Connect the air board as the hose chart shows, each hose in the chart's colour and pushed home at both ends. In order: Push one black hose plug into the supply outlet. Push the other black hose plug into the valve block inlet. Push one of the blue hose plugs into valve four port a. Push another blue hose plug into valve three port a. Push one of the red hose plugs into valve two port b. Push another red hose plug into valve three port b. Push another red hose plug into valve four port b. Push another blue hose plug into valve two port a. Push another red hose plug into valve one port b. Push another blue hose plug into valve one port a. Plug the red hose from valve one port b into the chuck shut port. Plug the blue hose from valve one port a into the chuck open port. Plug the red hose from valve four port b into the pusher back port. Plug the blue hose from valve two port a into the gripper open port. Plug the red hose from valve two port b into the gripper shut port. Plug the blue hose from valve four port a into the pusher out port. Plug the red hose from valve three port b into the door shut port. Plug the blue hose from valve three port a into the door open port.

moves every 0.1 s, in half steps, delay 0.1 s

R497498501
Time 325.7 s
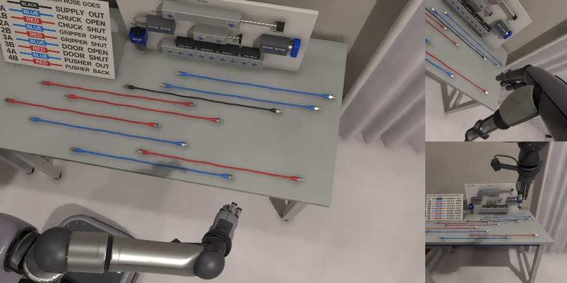C572 R503780289501600500541499591080t513490603i518589604m503589605r489590602e424723270

B503498503
B511492510
B521485519
B531478528
B540472537
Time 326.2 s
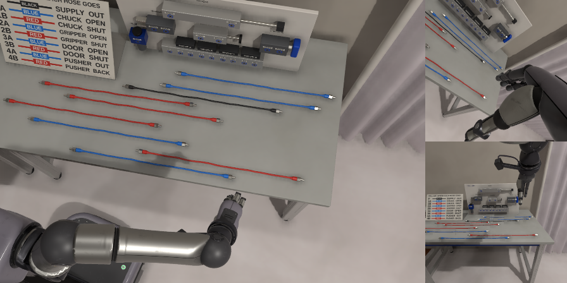C572 R509779301501600501536499593080t513490603i518589604m503589605r489590602e432723279

B548468543
R500500504 B552465547
B554464548
B553465548
B551467546
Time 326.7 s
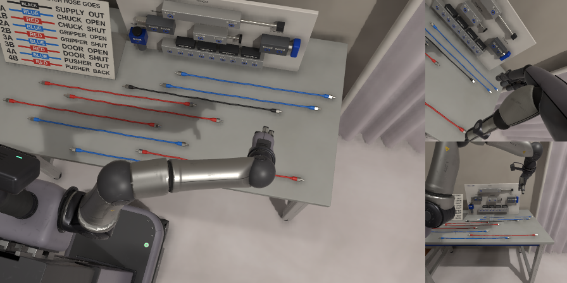C572 R530780352500600500518500598080t513490603i518589604m503589605r489590602e455723311

B545470541
B538474535
B528480526
B518487517
hold
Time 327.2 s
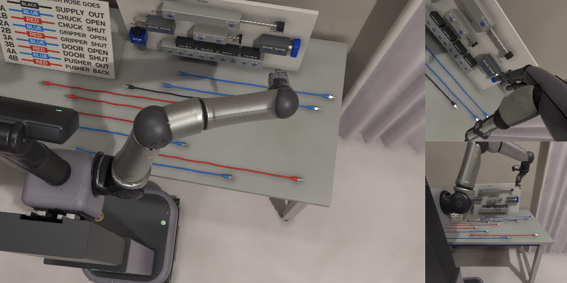C572 R537780380500600500508500600080t513490603i518589604m503589605r489590602e468723334

hold
hold
hold
hold
hold
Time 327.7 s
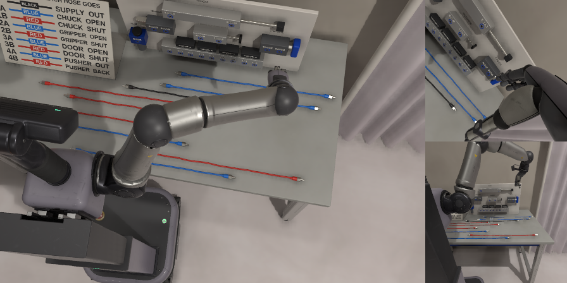C572 R537780379500600501508499600080t513490603i518589604m503589605r489590602e468723334

hold
hold
hold
Rr500499500
Ri501500500m501500500r500483501
Ri502500500r501456489
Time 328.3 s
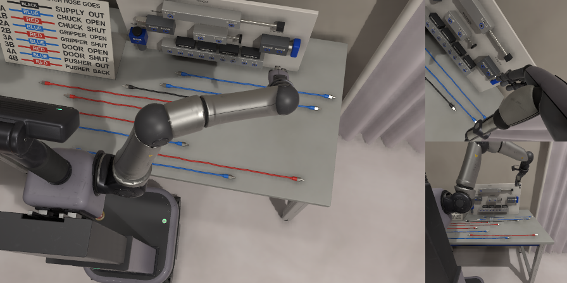C572 R537780379500600501508499600080t513490603i518589604m503589605r489589602e468723335

Rm502500500r502447464
Rr502465455
Rr501488466
hold
Rr500500495
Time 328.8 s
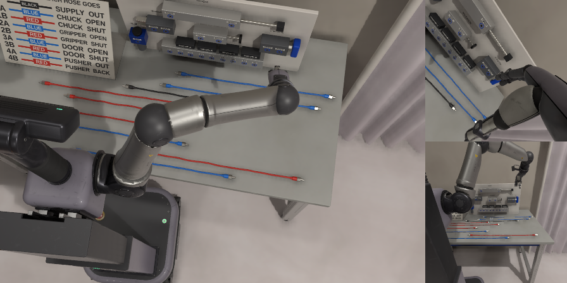C572 R537780379500600501508499600080t513489603i520589604m505589605r491534558e468723335

hold
R497506505
R494524515496500502500
R486550531494500506500e516510516
R477580549489502510500e523516523
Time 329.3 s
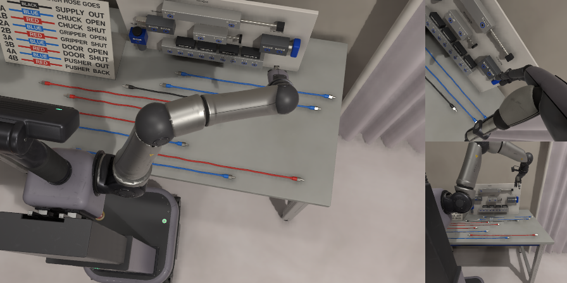C572 R536783381499600499508501600080t513489603i520589604m505589605r491534555e469724336

R464610565486502512500e529522529
R448636576485502514500e536528538
R427658580482502515500e540536542
R403672580483500518500e544542547
R378680576483500518500e547550549
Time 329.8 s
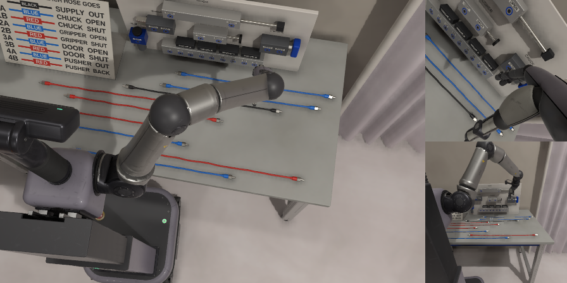C572 R524814397488598486508515599080t513489603i520589604m505589605r491534555e477730344

R356678570487500518500e550556546
R334668559490500517500e550562541
R317648549496502519500
R308622541500502519500e549570531
R305592535507504520500
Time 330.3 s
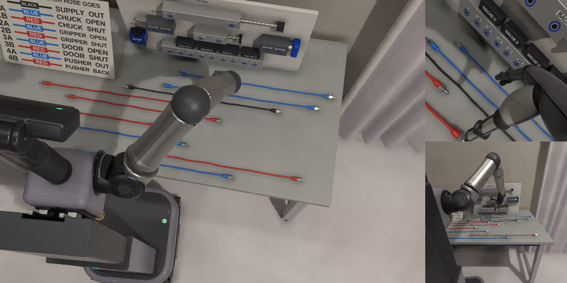C572 R488849410474594479506523597080t513489603i520589604m505589605r491534555e486743355

R312560530514508520500
R324530526518510520500
R341504524522514522500e543566502
R361482522523516523500
R384466522524518522500
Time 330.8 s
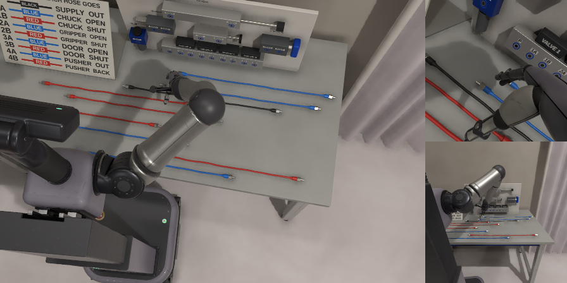C572 R450856416459591493511513599080t513489603i520589604m505589605r491534555e495758358

R407456519523516521500
R431456515520514517500
R449460511517512515500
R467470508512510512500
R481482505508506507500
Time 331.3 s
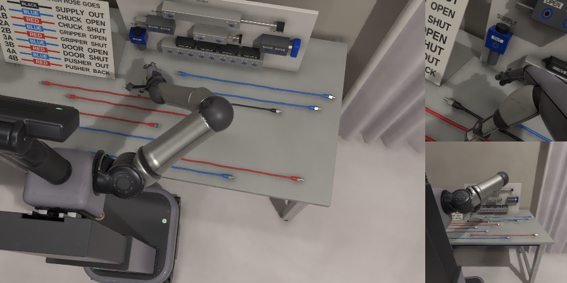C572 R435848420448585510521501598080t513489603i520589604m505589605r491534555e499765356

R490492501
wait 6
R497498498
hold
hold
hold
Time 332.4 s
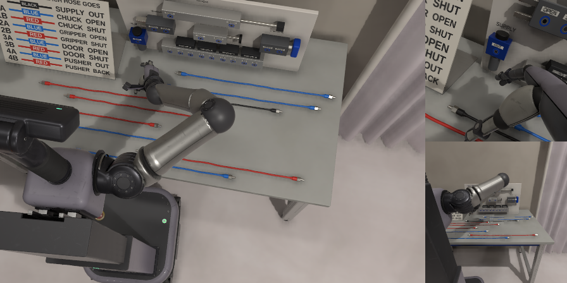C572 R434847421447584512522500598080t513489603i520589604m505589605r491534555e500766356

R489508503t500502501i500496501m500499500
R481520505500498500500t500508502i500493502m500496501
R470534508t500503501i500495501m500497500
R464542509500496500500t500509501i500491500m500489500
R462548510500496500500t500511500i500490500m500489500
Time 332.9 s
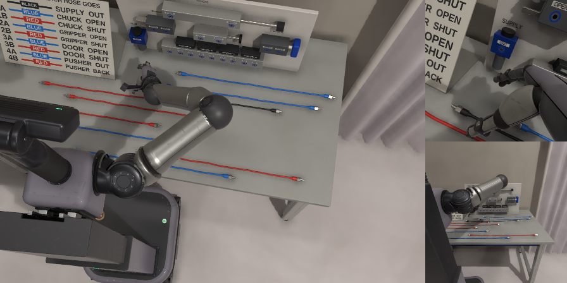C572 R429853422447584511520500598070t513498605i520579606m505582606r491534555e498770361

R462548512500494500500t500511500i500490500m500489500
R466540510t500508500i500490500m500489500
R473530507t500510500i500490500m500488500
R483516501t500510500i500492500m500489500
Rt500507499i500498499m500497499
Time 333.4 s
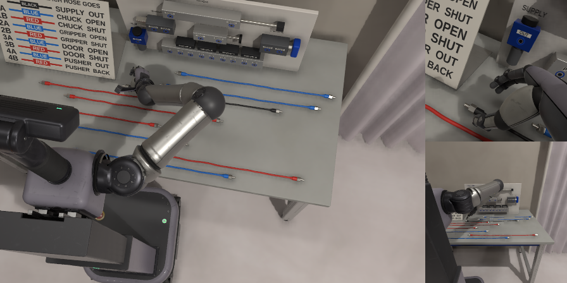C572 R423860424447584510518500598038t513513605i520564606m505564606r491534555e493776369

Rt500499499i500498499m500497499
Rt500502499i500497499m500497499
Rt501514497i500491499m500491498r500500498
R497500501t500503500i500498500m500498500r500500501
R496506500t500504500i500498500m500498500r501500500
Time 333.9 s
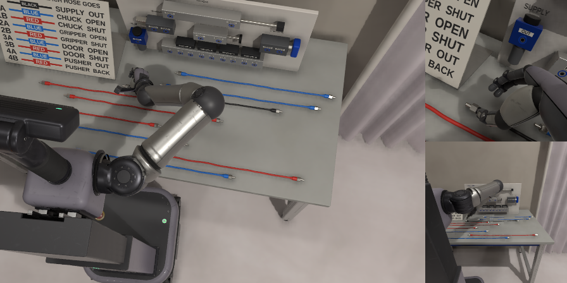C572 R423860424447584510518500598024t513522603i520558604m505558604r491534554e493777369

R496516500499498497500t500506499i500497500m500497500r500500498
R496526500500498496500t500501500i500501500m500500501r500500501
R495532501499500495500t500506499i500497500m500497500r500500499
R495536501500500496500t499496502i500501501m500501501r500500502
R496538500r500500501
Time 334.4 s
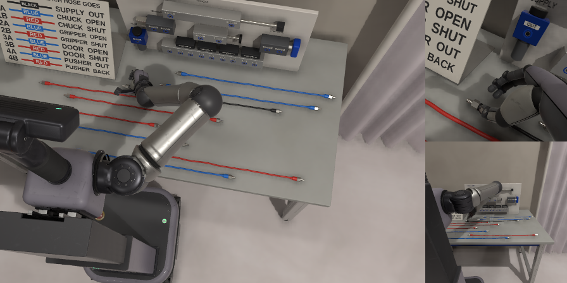C572 R423866424449585509517500599020t513524603i520557605m505557605r492534555e491780372

R497532498
R497524498m500501500
R497512498
hold
hold
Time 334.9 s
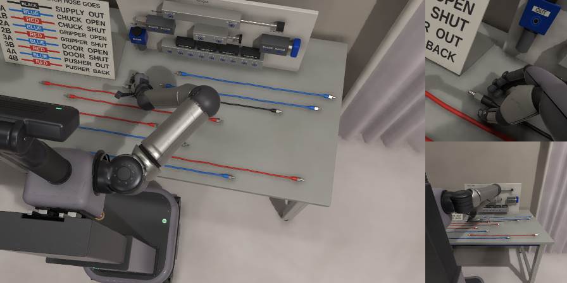C572 R422871424449586509517499599026t512520605i520558606m505558605r492534556e491784373

R496502500
R495502501t500506500i500495500m500496501
R493502500498498499500t500507500i500494500
Rt500507500i500494500m500496501
Rt500507500i500494500m500495500
Rt500506500i500494500m500495500
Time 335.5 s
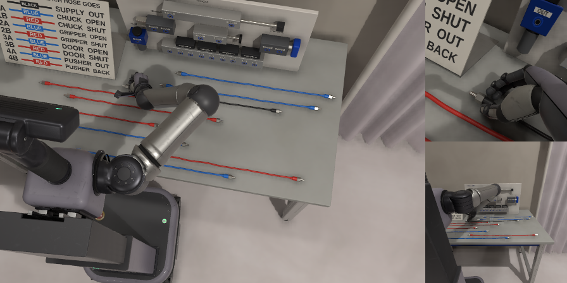C572 R422871424449586509516499599012t512527605i520552606m506554605r492534556e490784373

R498504499500500500500t500507500i500494500m500494500
Rt500503499i500498499m500499500
Rt502516494i499493497m499494497r500500499
Rt503528486i497487494m499488494r500500497
Rt505535480i497483492m498484491
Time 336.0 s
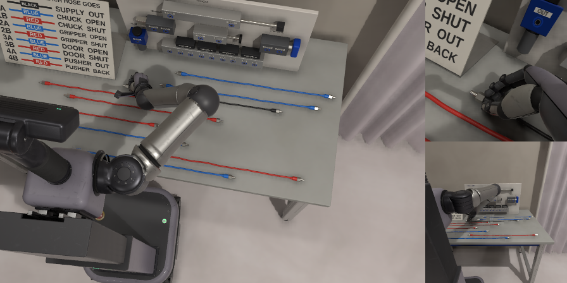C572 R422871424449586509516499599005t513532605i520548605m506552605r492534555e490784373

Rt504532481m498483491
Rt504531482r500500498
Rt503525485i493490495m503486493r500500498
R499508497t503526485r500500498
Rt503527484i493488494m504485492r500500498
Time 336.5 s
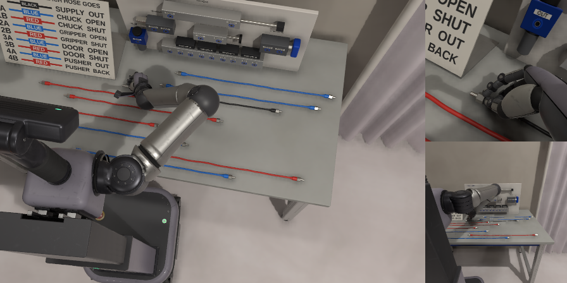C572 R422870424449586509516499599000t514537603i521546605m501551605r492534551e490784373

Rt503525486m503486493r500500498
Rt502523487i497487494
Rt501515492i500491496m502491495r500500501
Rt498497499i502502499m501501499r500500504
Rt497485501i502511500m501507500r500499505
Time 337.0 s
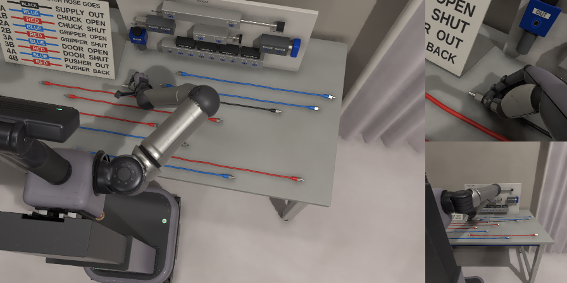C572 R422870424449586510517499599001t516536603i518547604m505551604r492534551e490784373

Rt497483502i502512501m500508501r500500505
Rt497483502i502512501m500508501
Rt499493501i501504501m500507502
Rt500499500m500507502
R497502501499500497500m500506502
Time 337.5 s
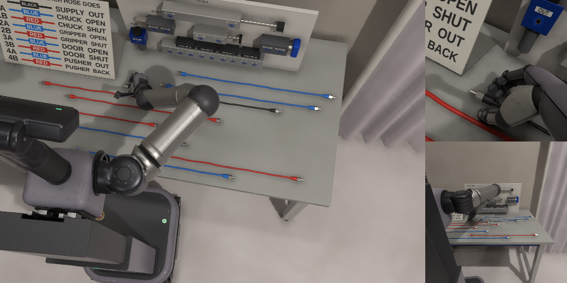C572 R422871424449586509516499599027t512519605i520560606m505557604r492534556e490784373

R497502501497500489500i499499500
R495502501497500482500m500506503
R495506501498500485500
R497508501
hold
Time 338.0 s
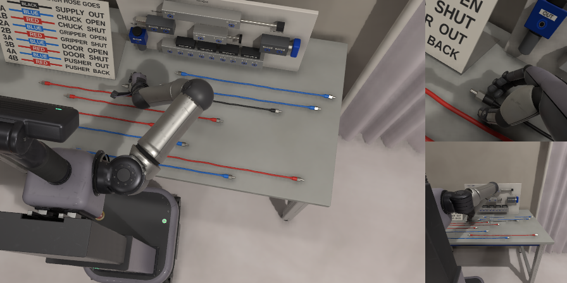C572 R421871424457590508516499599026t513520604i520559606m505558605r492534556e486780377

R500508500498500499500m500506503
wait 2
R497506501505500499500i500498500m500504502
R497504501514498499500t500505499i500496499m499499500r500500499
R495504501519498500500t501512497i500493498m499496499r500500497
R495504501521498501500t501518495i499491497m499493497
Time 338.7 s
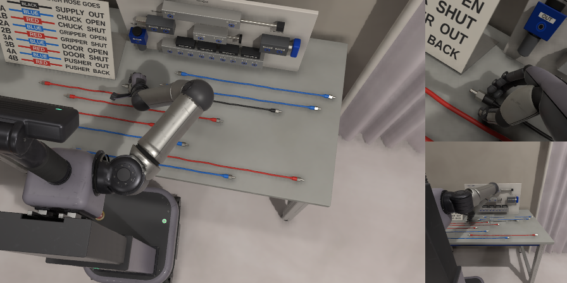C572 R421871425458589514515492598018t513524603i520555605m505556604r492534555e487783376

Rt501514496i499493498m500494498
Rt499492503i501505502m500503502r500500502
Rt499488503i501506502m501504503
Rt500494502i501503501m500503502
Rt500507499i499495499m500496499r500500499
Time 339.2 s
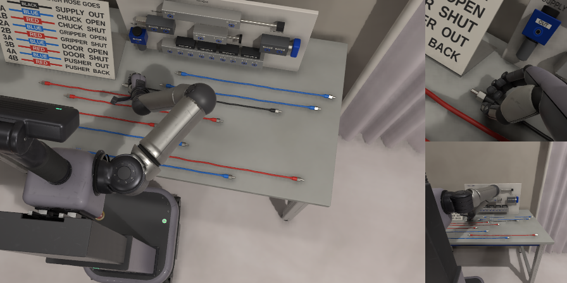C572 R421871425457588519515486598017t513526604i520556605m505556605r492534555e488786375

R497502498t501515495i499490497m500492497r500500497
Rt501518493i499490497m500491496
Rt501514495i499492498m499492498r500500498
Rr500500498
Rr500500498
